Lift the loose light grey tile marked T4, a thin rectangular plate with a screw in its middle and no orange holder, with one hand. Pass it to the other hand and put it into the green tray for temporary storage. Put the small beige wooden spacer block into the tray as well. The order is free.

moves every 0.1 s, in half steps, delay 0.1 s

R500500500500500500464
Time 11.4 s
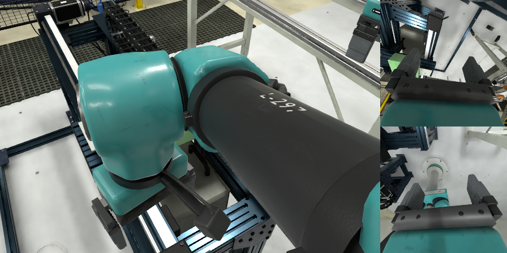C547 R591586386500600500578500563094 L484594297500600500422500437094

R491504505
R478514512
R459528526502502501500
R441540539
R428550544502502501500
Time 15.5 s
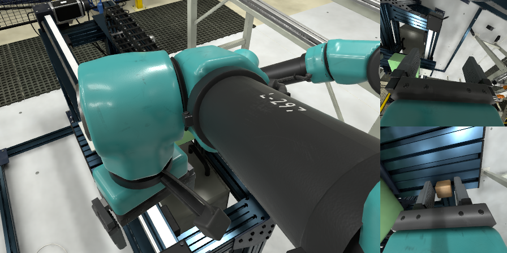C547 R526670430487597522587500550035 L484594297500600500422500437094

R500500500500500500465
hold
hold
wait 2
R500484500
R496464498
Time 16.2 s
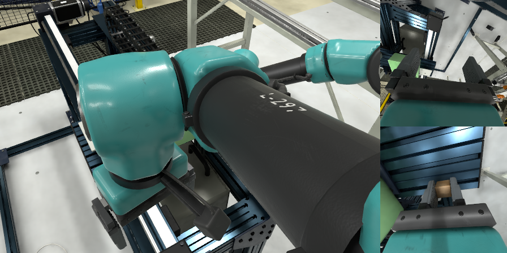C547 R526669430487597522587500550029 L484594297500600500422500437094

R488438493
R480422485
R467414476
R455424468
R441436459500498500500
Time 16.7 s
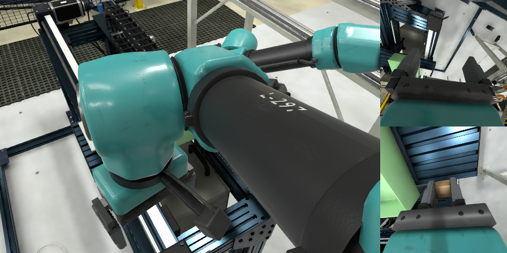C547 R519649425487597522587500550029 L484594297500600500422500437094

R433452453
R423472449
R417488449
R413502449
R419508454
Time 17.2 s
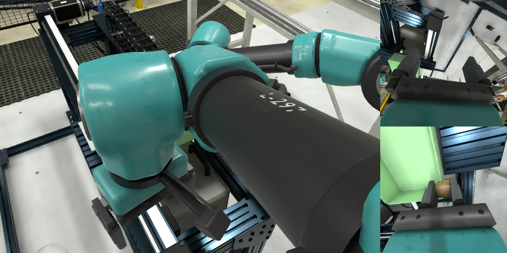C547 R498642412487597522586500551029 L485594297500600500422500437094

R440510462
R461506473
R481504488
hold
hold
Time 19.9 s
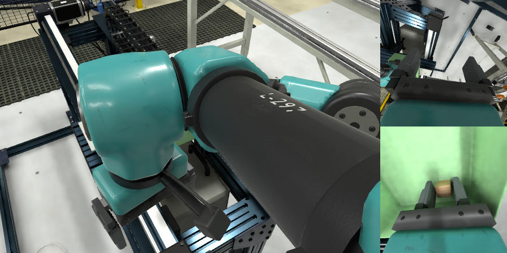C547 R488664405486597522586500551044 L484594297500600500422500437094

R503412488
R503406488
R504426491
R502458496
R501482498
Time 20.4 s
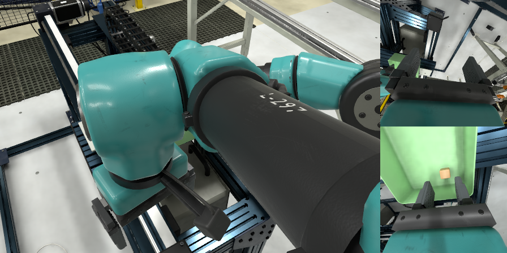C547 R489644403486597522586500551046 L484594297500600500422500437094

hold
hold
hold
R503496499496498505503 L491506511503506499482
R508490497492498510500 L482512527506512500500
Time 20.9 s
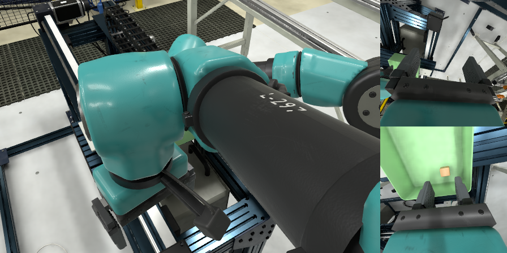C547 R489643402485597521586502551049 L484594298500600501421501439093

R514482497484496517495 L468522545511522500500
R518480492478494523500 L459530559513530501500
R520478493476492527500 L456534564514532503500
R518476492476492527500 L460532566517532505500
R522476494474492526500 L461532564517532507500
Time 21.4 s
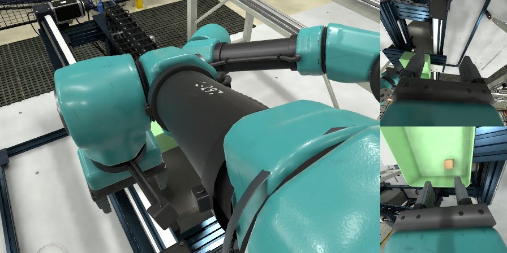C547 R494637400464593502580530553044 L474602313500599513408505462076

R525478493474492526500 L460532561516534509500
R525476493475492529500 L461532560516534509500
R525476493475492529500 L460532555517532511500
R526478493473492528500 L463530554516532513500
R526478493473492528500 L465530555516534513500
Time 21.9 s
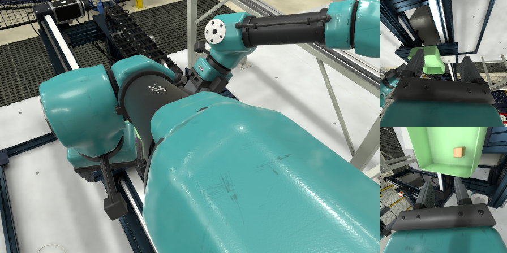C547 R500631398442579478564560548044 L463611329498596527400500493076

R526478493473492528500 L467530554515532515500
R526478493473492528500 L467530549515530517500
R530480495473492528500 L467530549513530516500
R531480493475492529500 L468528545512530518500
R532480496475492529500 L468526545513530521500
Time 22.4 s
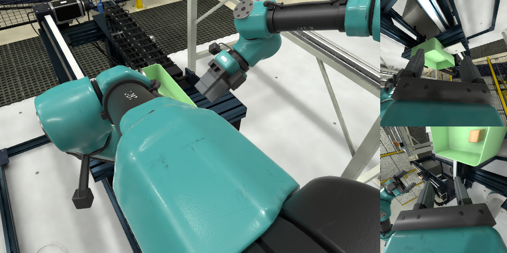C547 R508626396427554458543584534044 L454619343494591540404485521076

R532482496473492528500 L468526545513530521500
R532482496473492528500 L474526543511528520500
R535482495473490530500 L474528541511528522500
R535482495475490529500 L477528540510528523500
R533484494475492529500 L478528538510528523500
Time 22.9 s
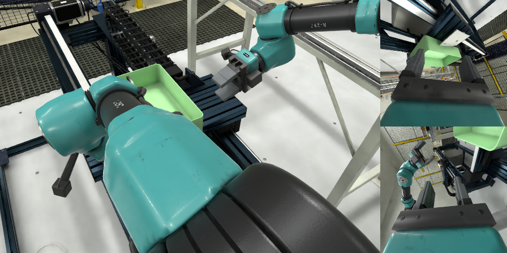C547 R517620395421522443517597515044 L447626355489585552418463544076

R536484495473492528500 L479526535509526525500
R536486497474492526500 L479528535508526527500
R527488498483494521500 L482528534508526527500
R518494499488496514500 L483526530508524527500
L484524528507524526500
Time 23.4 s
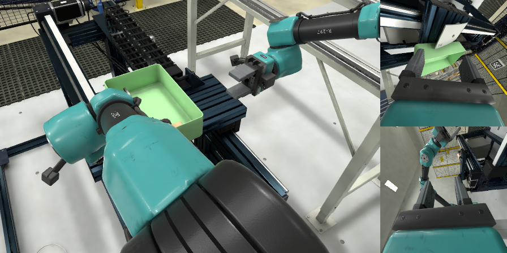C547 R525617394422494438495600496044 L441634364483577562443441558076

L485524526506524528500
L485526526505522530500
L486524524503522529500
L488526523503522529500
L490524520503520529500
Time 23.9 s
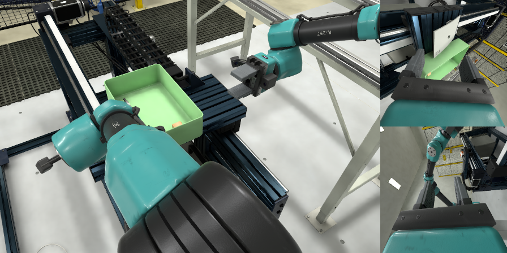C547 R525617394422493437495600496044 L438641371478569569475428564076

R502500501 L494518515502514522500
L496508509502508512500
L498506506500504506500
L498504504500502504500
hold
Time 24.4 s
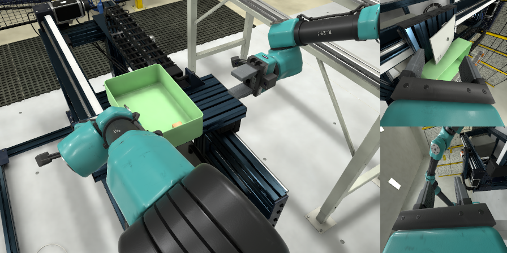C547 R525617394422493437495600496044 L437644374475566571489425565076

L500500500500500500500
hold
hold
L503508503504498502482
L510518506510494502500
L517530511518490503500
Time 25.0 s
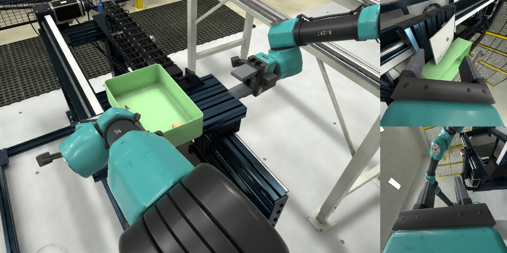C547 R525617394422493437495600496044 L437645374474564572489424564068

L519538516526486506500
L517538518528484505500
L514532519530486506500
L507526520531486508500
L504524521531486508500
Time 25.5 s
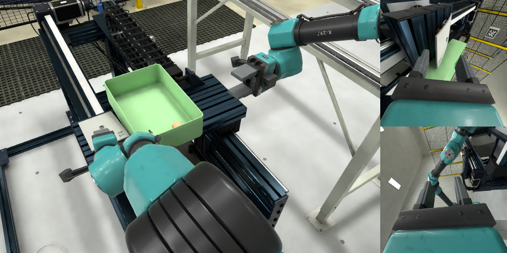C547 R525617394422493437495600496044 L441654379461543581486410542058

L501518520529486508500
L497514523526490506482
L492514529519494506500
L489518532511496505476
L487516531
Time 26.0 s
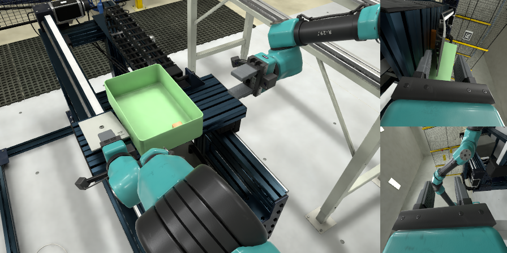C547 R525617394422493437495600496044 L440658385451522585489402519040

L489512526
L492506519
L496504509
L498500504
hold
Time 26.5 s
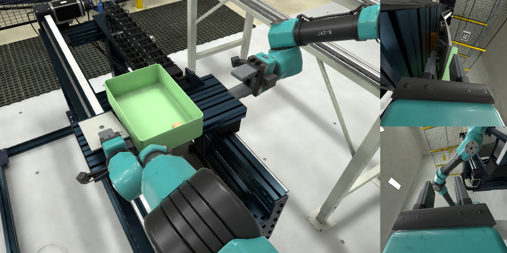C547 R525617394422493437495600496044 L438661391451521585489402518030

L500500500500500500470
hold
hold
hold
hold
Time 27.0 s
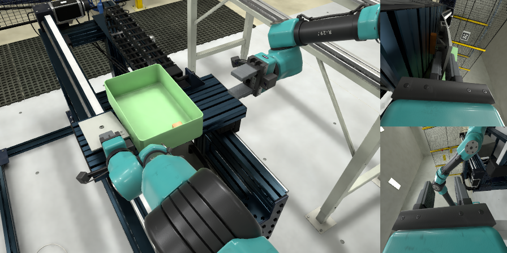C547 R525617394422493437495600496044 L438661391451521585489402518004

hold
hold
hold
L495482496506500502500
L492462493512500507500
L490432483517500511500
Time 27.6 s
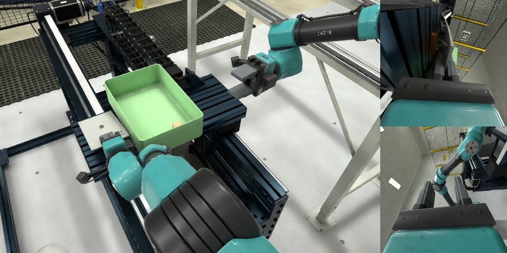C547 R525617394422493437495600496044 L438658390451518585490402516004

L488408476523500514500
L493398475523502514500
L499404482521506513500
L506414496520516515500
L511428505518524514500
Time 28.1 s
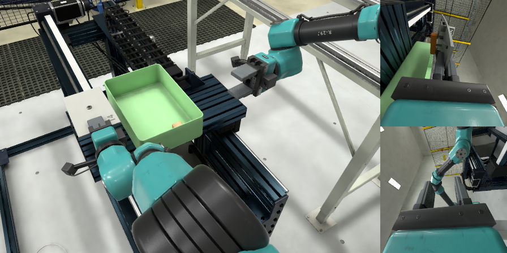C547 R525617394422493437495600496044 L436634385453496588502400497004

L519442508516530513500
L528446505516534513500
L535458504514534512500
L540460501511536509500
L545464497510536508500
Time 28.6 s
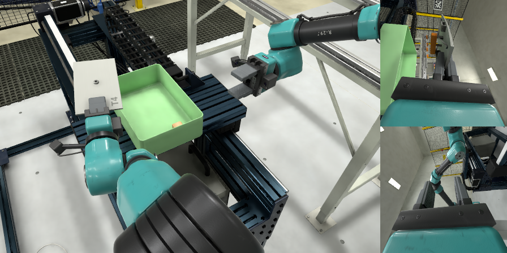C547 R525617394422493437495600496044 L443620387482480596511402481004

L548468494508536507500
L552478493505538504500
L556482490503540503500
L555486486501540503500
L555490481498538504500
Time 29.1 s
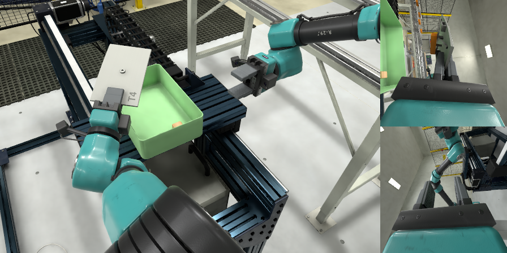C547 R525617394422493437495600496044 L458612384517475595507404474004

L557494478497538503500
L556496473494538500500
L555502471492538499500
L554506468491538501500
L551510465489536500500
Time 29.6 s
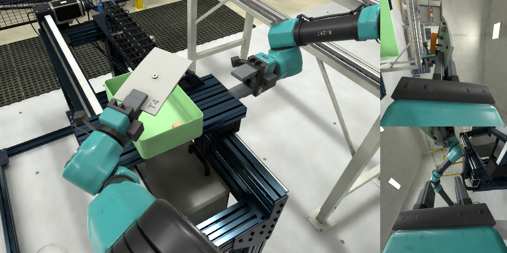C547 R525617394422493437495600496044 L473612378550481584499402478004

L549512459487536501500
L546516456485534500500
L542516456485532500500
L531514465489526500500
L521510476492518499500
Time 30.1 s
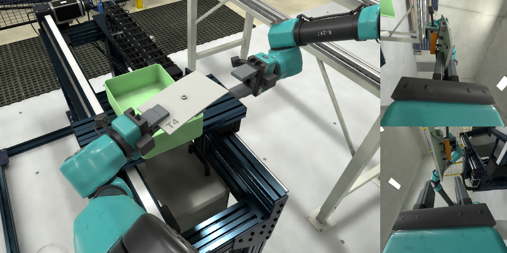C547 R525617394422493437495600496044 L486615366574491567495400493004

L509504489
L502500496
hold
hold
R492500493
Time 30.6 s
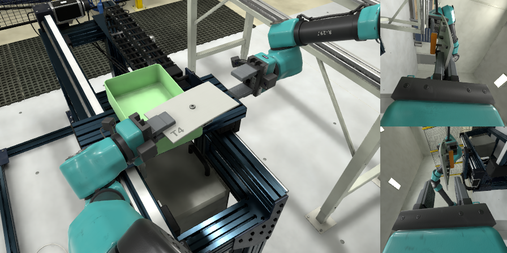C547 R525617394422493437495600496044 L487616364578493563494400496004

R483500482500500500490
R470498473
R460496466
R458496466
R463496470500500500492
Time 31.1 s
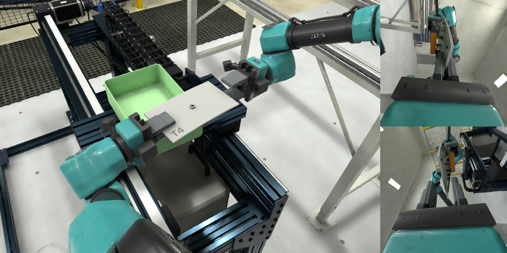C547 R517616387422493437495600496034 L487616364578493563494400496004

R471496475
R478498480
R486498488
R491500494
hold
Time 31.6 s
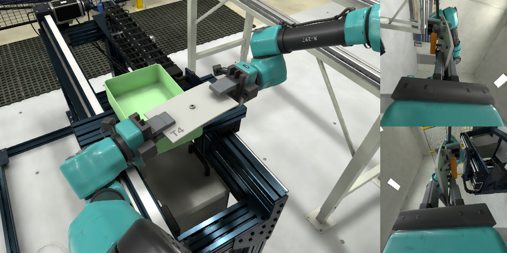C547 R511616382422493437495600496026 L487616364578493563494400496004

R498500499
R500500500500500500474
hold
hold
hold
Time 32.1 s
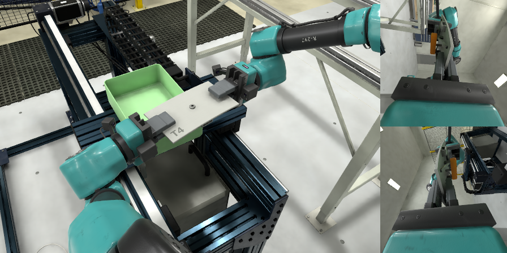C547 R511616382422493437495600496005 L487616364577493563494400495004

hold
hold
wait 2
L500500500499500502514
hold
hold
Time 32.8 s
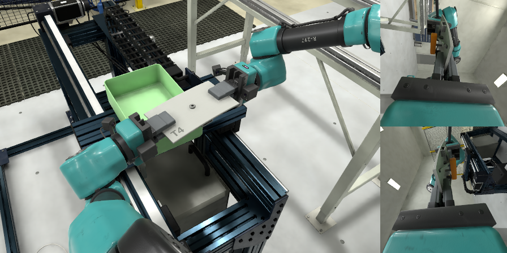C547 R511616382422493437495600496004 L487616364578493563495400495015

hold
L495502496500500500522
L487502490
L473502481
L457502467
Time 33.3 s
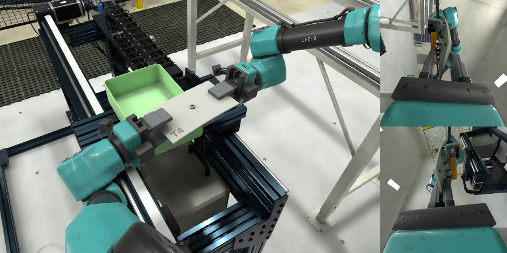C547 R511616382422494437495600496004 L484616362577493563495400495040

L442504457
L434504449
L434506445
L435506443
L443506453
